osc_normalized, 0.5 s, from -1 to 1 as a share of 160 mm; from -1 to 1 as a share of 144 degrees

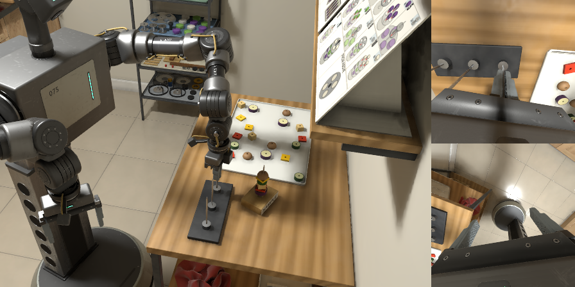R 402 -309 224, 0 0 -100, -57 -82 0, 110. L 551 161 89, 0 0 -100, -10 100 0, 4. Base. Camera 1005 -741 1053, -35 69 -63, 88 48 3

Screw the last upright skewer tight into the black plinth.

[0.000, 0.000, 0.000, 0.000, 0.000, 0.000, -1.00, -0.002, -0.001, 0.001, -0.001, 0.001, -0.289, 0.99, 0.000, 0.000, 0.000]
